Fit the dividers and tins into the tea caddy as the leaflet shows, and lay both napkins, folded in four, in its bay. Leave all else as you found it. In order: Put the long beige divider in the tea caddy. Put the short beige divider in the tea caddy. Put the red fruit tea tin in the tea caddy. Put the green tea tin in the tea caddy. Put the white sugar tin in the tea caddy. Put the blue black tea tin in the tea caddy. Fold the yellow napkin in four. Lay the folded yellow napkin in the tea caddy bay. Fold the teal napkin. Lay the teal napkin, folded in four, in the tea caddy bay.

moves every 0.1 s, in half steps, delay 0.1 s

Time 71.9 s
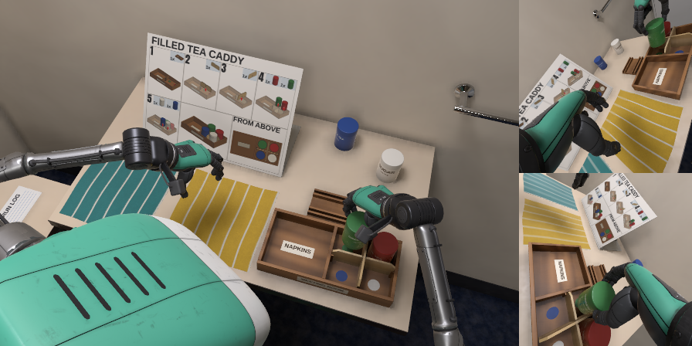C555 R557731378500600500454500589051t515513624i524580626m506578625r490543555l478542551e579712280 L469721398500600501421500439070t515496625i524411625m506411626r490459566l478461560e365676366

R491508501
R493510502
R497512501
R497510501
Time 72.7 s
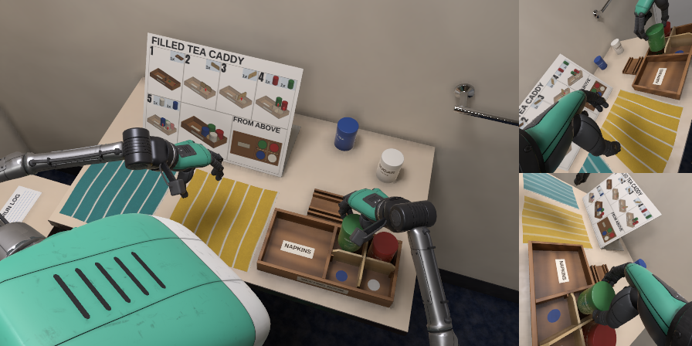C555 R555735379500600500454500589051t515513624i524580626m506578625r490543555l478542551e578714280 L469721398500600501421500439070t515496625i524411625m506411626r490459566l478461560e365676366

R498510499
R500510500
R500510500
R498510499
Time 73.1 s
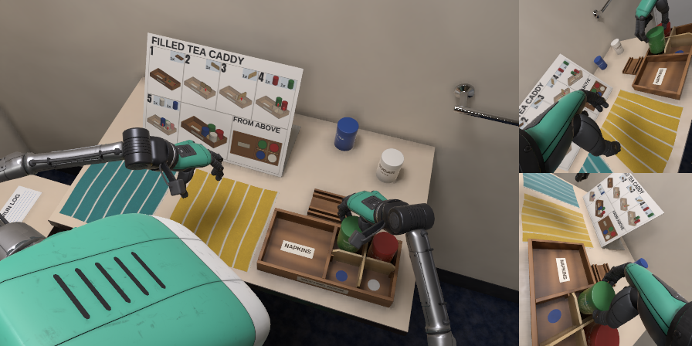C555 R555738379500600500454500589051t515513624i524580626m506578625r490543555l478542551e578715279 L469721398500600501421500439070t515496625i524411625m506411626r490459566l478461560e365676366

R501510498
R500510500
R500510500
R500510500
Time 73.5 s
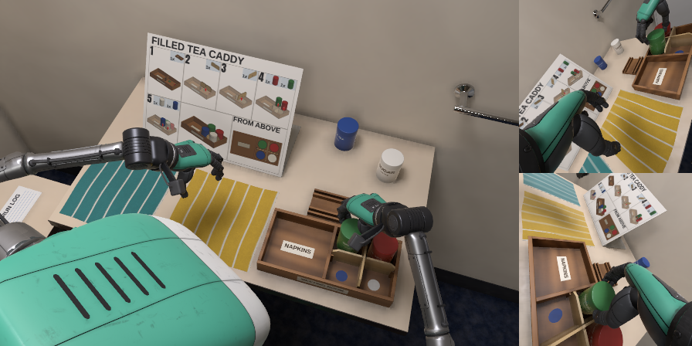C555 R555741379500600500454500589051t515513624i524580626m506578625r490543555l478542551e577715279 L469721398500600501421500439070t515496625i524411625m506411626r490459566l478461560e365676366

R501510498
R500510500
R500510500
R500510500
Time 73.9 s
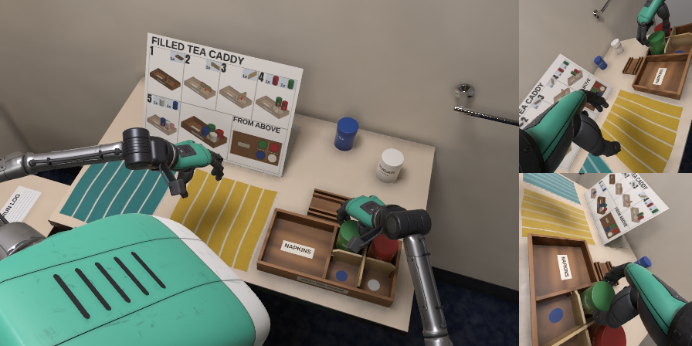C555 R555743379500600500454500589051t515513624i524580626m506578625r490543555l478542551e577716278 L469721398500600501421500439070t515496625i524411625m506411626r490459566l478461560e365676366

R500508500
hold
hold
hold
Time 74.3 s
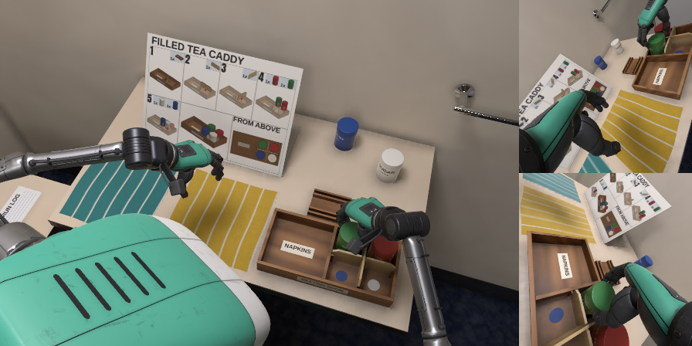C555 R555744379500600500454500589051t515513624i524580626m506578625r490543555l478542551e577716278 L469721398500600501421500439070t515496625i524411625m506411626r490459566l478461560e365676366

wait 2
R500502500
R500504500
R498508499
R499508497
R499508497
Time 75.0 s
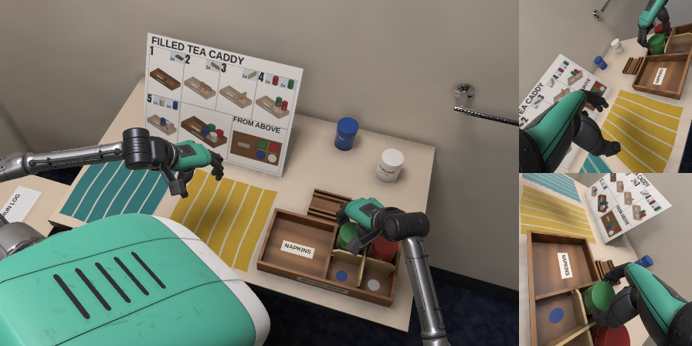C555 R555746379500600500454500589051t515513624i524580626m506578625r490543555l478542551e577717277 L469721398500600501421500439070t515496625i524411625m506411626r490459566l478461560e365676366

R500506500
R500506500
R500498500
hold
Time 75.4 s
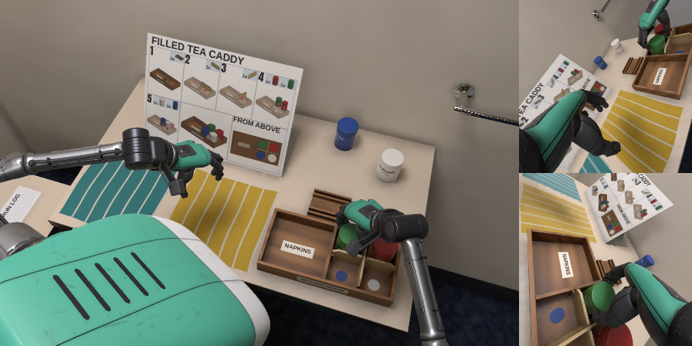C555 R555747379500600500454500589051t515512624i523579626m506578625r490543555l478542551e577717277 L469721398500600501421500439070t515496625i524411625m506411626r490459566l478461560e365676366

hold
hold
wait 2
Rt501511499i500495499m500494498
Rt500504500i500498500m500498500
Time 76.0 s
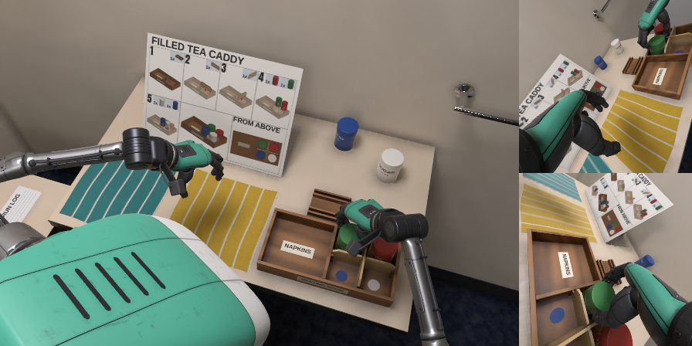C555 R555746379500600500454500589052t515512624i524579625m506578625r490543555l478542551e577717277 L469721398500600501421500439070t515496625i524411625m506411626r490459566l478461560e365676366

Rt500499500i500501500m500501500
Rt500499500i500501500m500501500
Rt500498500i500502500m500502500
Rt500498500i500503500m500502500
Rt500495500i500506500m500507500r500499501l500499501
Rt500494500i500507500m500509500r500499502
Rt500496500r500498506l501498505
Rr500499504l501499504
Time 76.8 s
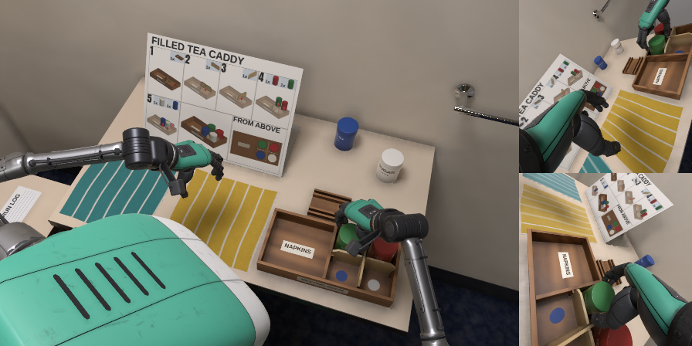C555 R555746379500600500454500589068t515505624i524588626m506588625r490542557l478541552e577717277 L469721398500600501421500439070t515496625i524411625m506411626r490459566l478461560e365676366

Rr500499506
Rr500499505l500500502
hold
Rr500500502l500500502
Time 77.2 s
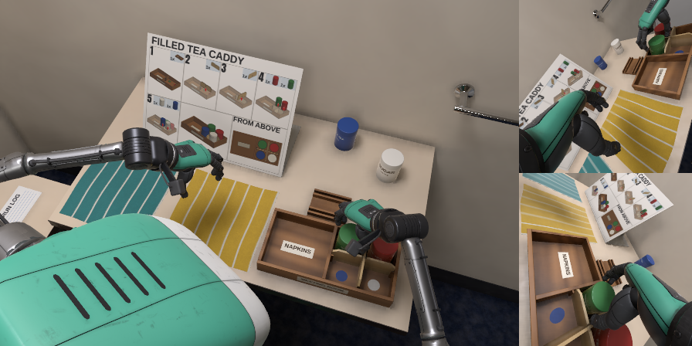C555 R555746379500600500454500589070t515504624i524589626m507589625r490540565l478540556e577717277 L469721398500600501421500439070t515496625i524411625m506411626r490459566l478461560e365676366

Rr500500501
R501496498l500500502
R499476497
R501454498500502500500
R506444500500508500500l501500501
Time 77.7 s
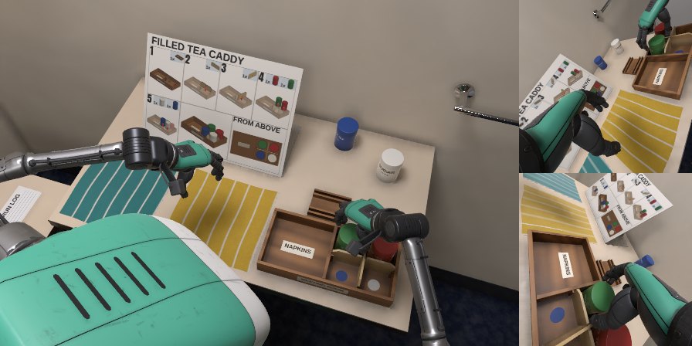C555 R555743378500600500454500589070t515504624i524589626m507589625r490540566l478540559e577716278 L469721398500600501421500439070t515496625i524411625m506411626r490459566l478461560e365676366

R516448504500516500500
R541456504500526500500
R567466503498534499500
R581478506498536499500
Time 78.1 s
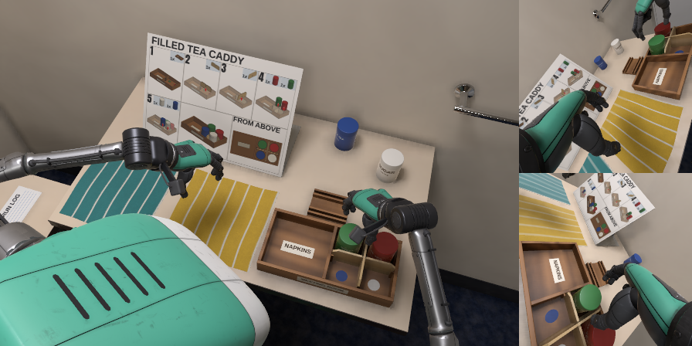C555 R561733379500600500468500595070t515504624i524589626m507589625r490540566l479539560e580712278 L469721398500600501421500439070t515496625i524411625m506411626r490459566l478461560e365676366

R583484506501536498500
R584488503501534498500
R588488498500530500500
R587490493500528500500
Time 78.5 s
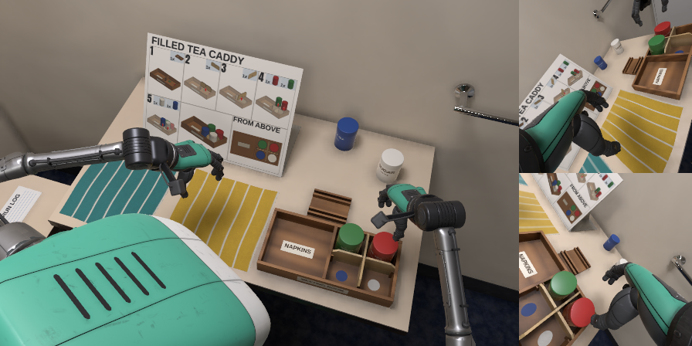C555 R579730380500600500493500600070t515504624i524589626m506589625r490540566l479539560e581709277 L469721398500600501421500439070t515496625i524411625m506411626r490459566l478461560e365676366

R586494493501526498500
R575496493501522498500
R558498493500518500500
R534498495
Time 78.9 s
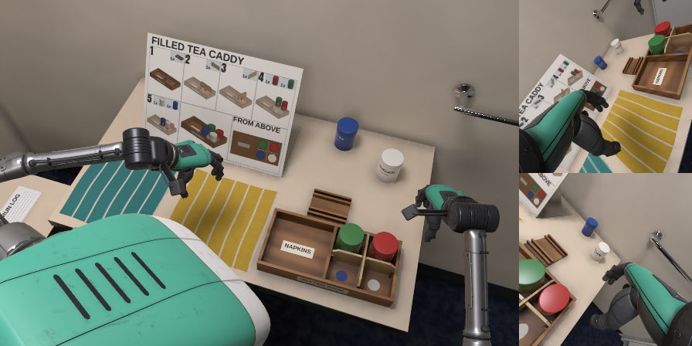C555 R595729379500600500509500600070t515504624i524589626m506589625r490540566l479539560e582707276 L469721398500600501421500439070t515496625i524411625m506411626r490459566l478461560e365676366

hold
R501498498501500498500
hold
R500500500
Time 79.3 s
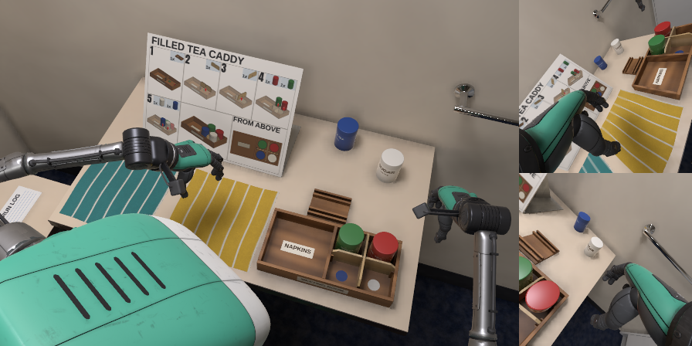C555 R599728378500600500513500599070t515504624i524589626m506589625r490540566l479539560e583707276 L469721398500600501421500439070t515496625i524411625m506411626r490459566l478461560e365676366

B501500501
B505503509
B513507522
B522512537
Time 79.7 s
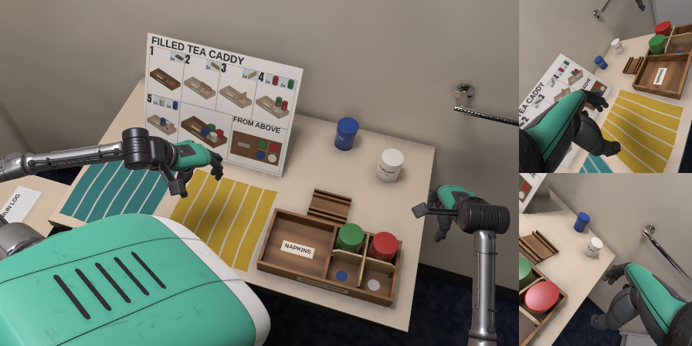C555 R598728380500600500512500599070t515504624i524589626m506589625r490540566l479539560e583707278 L468721398500600501421500438070t515496625i524411625m506411626r490459566l478461560e365676366

B529516547
B531518552
B530517550
B525514543
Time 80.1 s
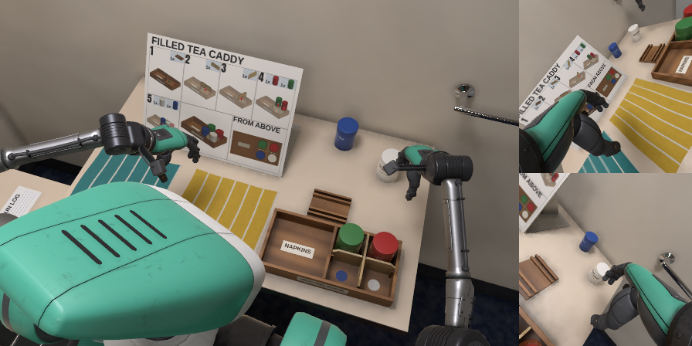C555 R585729410500600500499500600070t515504624i524589626m506589625r490540566l479539560e582707306 L453722411500600500430500429070t515496625i524411625m506411626r490459566l478461560e355676365

B518510530
B509505515
hold
hold
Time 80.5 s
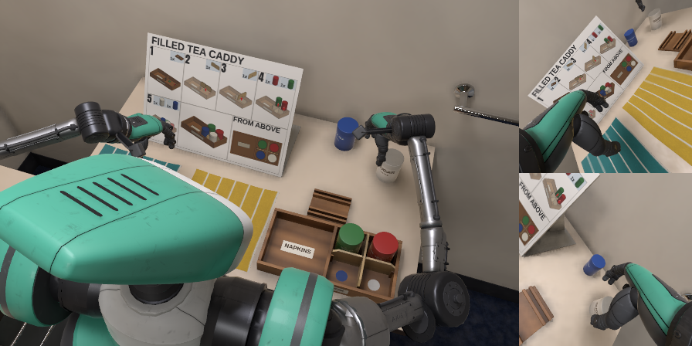C555 R572729429501600499490501600070t515504624i524589626m506589625r490540566l479539560e580707326 L441722419500600500436500423070t515496625i524411625m506411626r490459566l478461560e348676364

hold
hold
hold
R516500508t500495500i500505500m500505500
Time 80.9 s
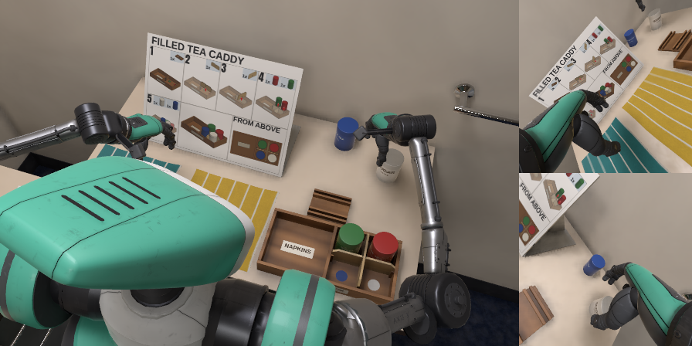C555 R572729429500600500490500600070t515504624i524589626m506589625r490540566l479539560e580707326 L441721418500600501437500423070t515496625i524411625m506411626r490459566l478461560e348676364

R536502513500498500500
R549510518500496500500
R551522518500496500500
R547530517500496500500
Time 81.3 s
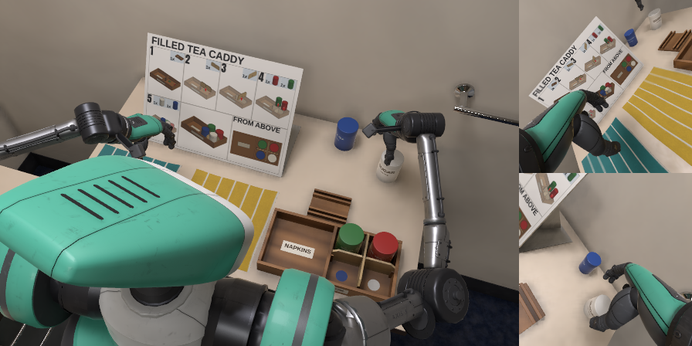C555 R580730432500600499488501599079t515500624i524594626m507594625r490540566l479539560e579706329 L441721418500600501436500423070t515496625i524411625m506411626r490459566l478461560e348676364

R540534512
R529534508
R519530507
R509520505
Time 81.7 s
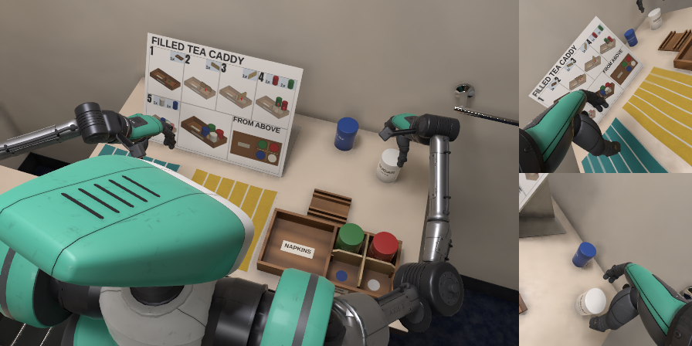C555 R588737434500600499487501599080t515499624i524594626m507594625r490540566l479539560e577706331 L441721418500600501436500423070t515496625i524411625m506411626r490459566l478461560e348676364

hold
R500500500
hold
hold
R500510500
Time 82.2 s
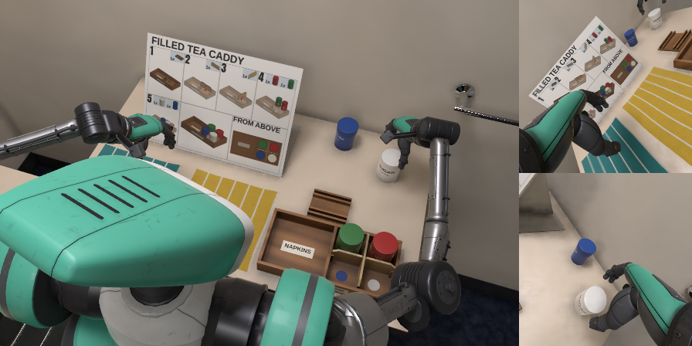C555 R588739435500600499487501599080t515499624i524594626m507594625r490540566l479539560e577707331 L441721418500600501436500423070t515496625i524411625m506411626r490459566l478461560e348676364

R500520500
R498528499
R500532500
R500530500
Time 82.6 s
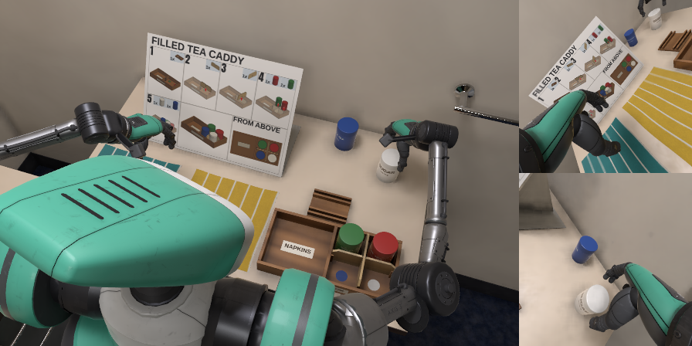C555 R588744435500600499487501599080t515499624i524594626m507594625r490540566l479539560e576709331 L441721418500600501436500423070t515496625i524411625m506411626r490459566l478461560e348676364

R503524499
R503514499
hold
hold
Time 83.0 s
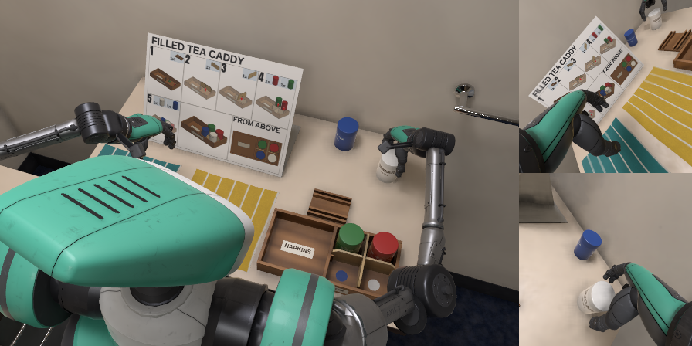C555 R589748435500600499487501599080t515499624i524594626m507594625r490540566l479539560e576710331 L441721418500600501436500423070t515496625i524411625m506411626r490459566l478461560e348676364

hold
hold
R500498500
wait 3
Rt500505500i500496500m500495500
hold
Rt500505500i500496500m500495500
Rt500505500i500496500m500495500
